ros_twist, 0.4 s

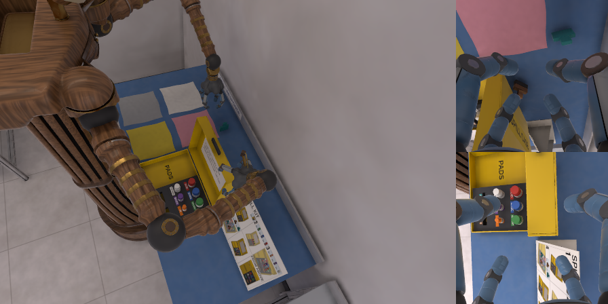R 562 -387 1238, -23 47 -85, 71 -52 -48, 119, tips 0 -69 179, 70 0 179, 0 69 179, -69 0 178. L 591 173 1098, 0 -18 -98, 73 68 -12, 59, tips 0 40 179, 39 0 179, 0 -39 179, -40 0 179. Base. Camera 289 -859 2392, 21 46 -86, 97 -24 11

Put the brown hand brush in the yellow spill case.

right_twist: {linear: {x: -0.005, y: 0.101, z: -0.149}, angular: {x: 0.02, y: 0.01, z: 0.07}}
right_gripper: {position: 0.120}
right_thumb: {thumb_x: 0.000, thumb_y: 0.000, thumb_z: 0.000}
right_index: {index_x: 0.000, index_y: 0.000, index_z: 0.000}
right_middle: {middle_x: 0.000, middle_y: 0.000, middle_z: 0.000}
right_ring: {ring_x: 0.000, ring_y: 0.000, ring_z: 0.000}
left_twist: {linear: {x: -0.001, y: 0.001, z: 0.001}, angular: {x: 0.00, y: 0.00, z: 0.00}}
left_gripper: {position: 0.060}
left_thumb: {thumb_x: 0.000, thumb_y: 0.000, thumb_z: 0.000}
left_index: {index_x: 0.000, index_y: 0.000, index_z: 0.000}
left_middle: {middle_x: 0.000, middle_y: 0.000, middle_z: 0.000}
left_ring: {ring_x: 0.000, ring_y: 0.000, ring_z: 0.000}
cmd_vel: {linear: {x: 0.000, y: 0.000}, angular: {z: 0.000}}
